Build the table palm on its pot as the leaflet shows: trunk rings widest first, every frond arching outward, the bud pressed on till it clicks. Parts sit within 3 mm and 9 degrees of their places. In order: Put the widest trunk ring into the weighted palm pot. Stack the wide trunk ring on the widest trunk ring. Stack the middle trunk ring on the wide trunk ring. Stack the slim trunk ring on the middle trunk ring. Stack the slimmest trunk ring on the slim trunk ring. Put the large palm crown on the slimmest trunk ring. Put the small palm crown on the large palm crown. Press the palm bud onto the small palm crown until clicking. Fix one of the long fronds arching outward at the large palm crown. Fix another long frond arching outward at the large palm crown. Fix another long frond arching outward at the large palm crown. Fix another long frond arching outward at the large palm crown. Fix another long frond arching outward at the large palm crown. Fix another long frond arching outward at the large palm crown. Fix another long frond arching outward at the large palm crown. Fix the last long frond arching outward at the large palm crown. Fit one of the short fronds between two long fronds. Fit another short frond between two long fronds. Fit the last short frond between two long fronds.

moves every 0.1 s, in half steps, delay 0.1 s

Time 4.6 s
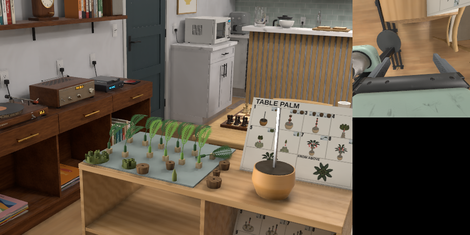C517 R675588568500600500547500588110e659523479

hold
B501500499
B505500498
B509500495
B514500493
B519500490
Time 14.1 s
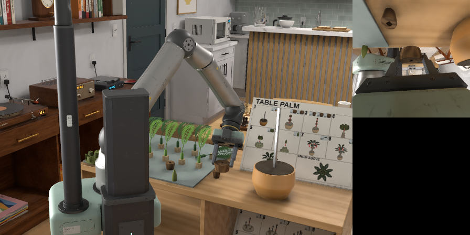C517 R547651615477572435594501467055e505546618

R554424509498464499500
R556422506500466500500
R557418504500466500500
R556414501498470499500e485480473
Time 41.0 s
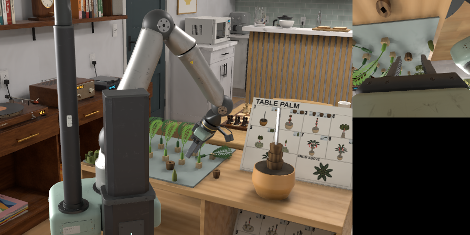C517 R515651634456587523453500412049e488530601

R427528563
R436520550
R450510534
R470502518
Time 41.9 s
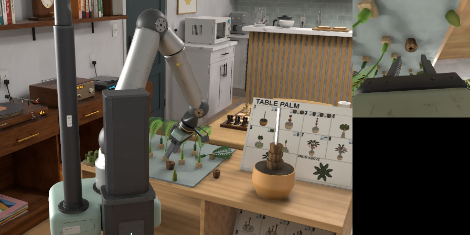C517 R498657648456587524453500412049e483530606

R498518499
R498528499
R498534499
R500534500499500502500
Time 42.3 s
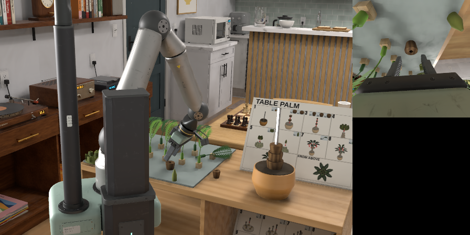C517 R497661648456587524453500412049e485532608

R500528500
R500518500
R499508497
R500502500500498500460
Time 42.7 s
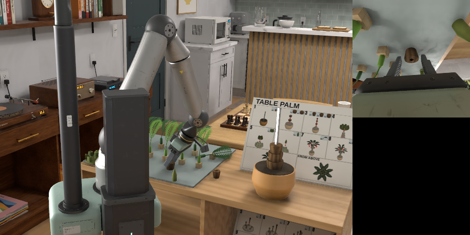C517 R497667648455586523453500412049e490535612

R500500500500500500460
R500500500500500500460
R500500500500500500490
R503488499500498500490
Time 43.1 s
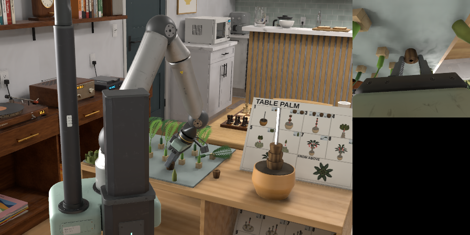C517 R497667648455586523454500411035e490535613

R505468498500496500490
R521448491502488501500
R546436478500476500500
R566432468500466500500
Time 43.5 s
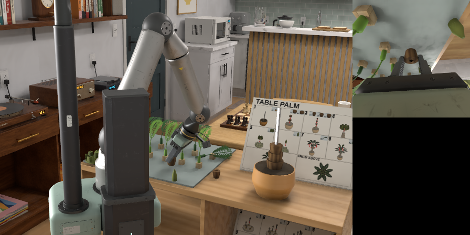C517 R499660647454586521458500409035e487532609

R573434462500460500500
R579436459500452500500
R580438457499446502500
R580438457497444501500
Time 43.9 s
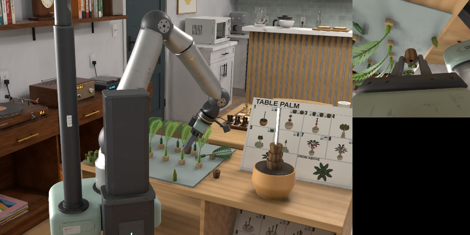C517 R515645639450586507487501401035e487531605

R579440459498442499500
R578440461500442500500e524508497
R577442463500440500500
R577442463500440500500
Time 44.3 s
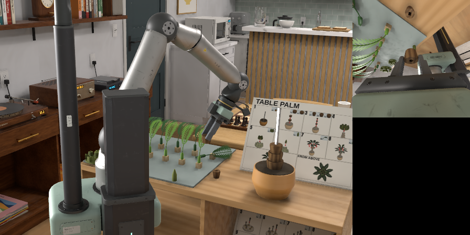C517 R533632630452586485530500404035e492533605

R576442464497440501500
R578440465498442499500
R580438466500442500500
R581438464500442500500
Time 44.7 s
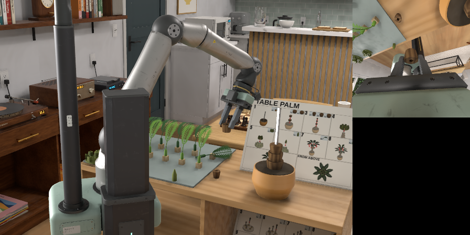C517 R550618621463587466568500427035e495535605

R584436466498442499500
R586432467498444499500
R585432469500448500500
R582436472500454500500
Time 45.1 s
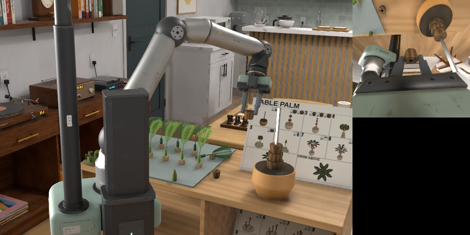C517 R569603614481586453593500463035e499536604

R576440473498462499500
R564450475498472499500
R547464480500482500500
R529478489501490498500
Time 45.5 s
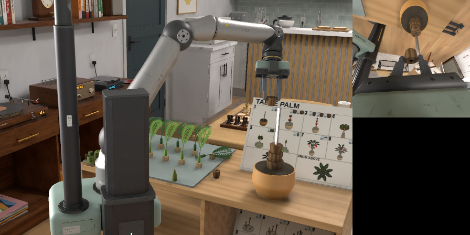C517 R585590608495586450600501491035e504539603

R512492495
R503500499500498500500
hold
hold
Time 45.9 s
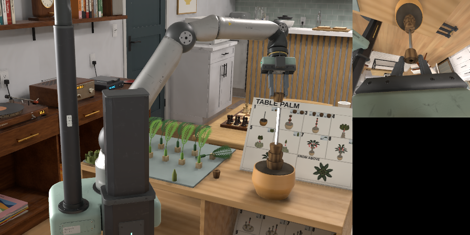C517 R589587606498586450600500496035e506540603

R498504478
R497506460
R498508462
R499512477
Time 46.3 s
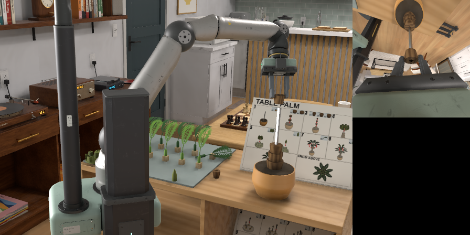C517 R589588601498586450600500496035e505538601

R500516488
R500518496
R500520500
R499526502
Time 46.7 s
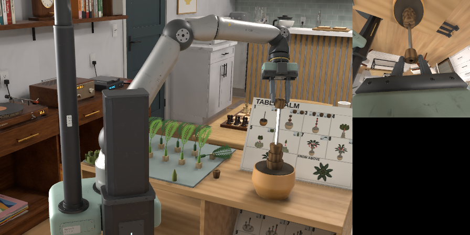C517 R589591598498586450600500496035e504537600

R500544500
R500566500
R500580500
R499584502
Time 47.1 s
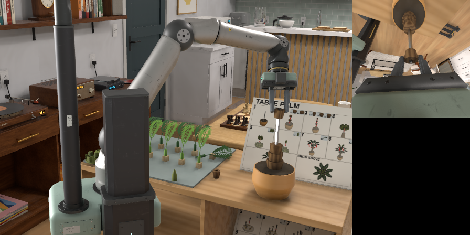C517 R589601598498586450600500496035e505538600

R500580500501500498500
R500570500e515510501
R500550500
R500530500
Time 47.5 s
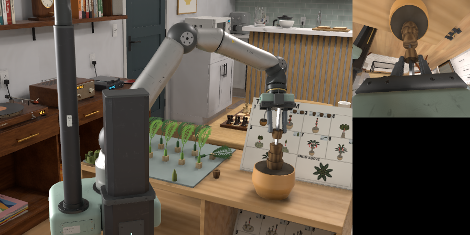C517 R589619598498586450600500496035e507540602

R500512500
R500504500
hold
hold
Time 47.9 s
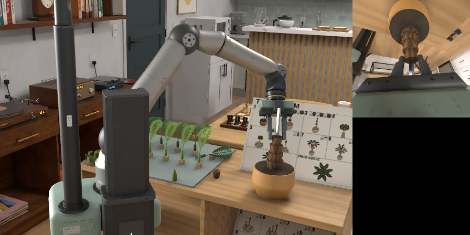C517 R589623598498587450600500496035e508541602

R500500500500500500514
R500500500500500500512
hold
hold
R501496503
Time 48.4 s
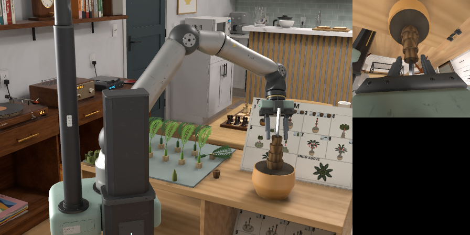C517 R589623598498587450600500496047e508541602

R500482513
R496470528
R483480543
R465502556
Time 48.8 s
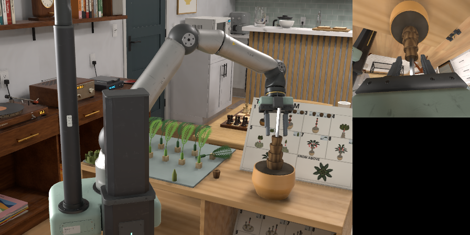C517 R588619601499587450600500496047e508541603

R444530561500506500500
R431552556500514500500
R427564547500524500500
R427566542499532502500
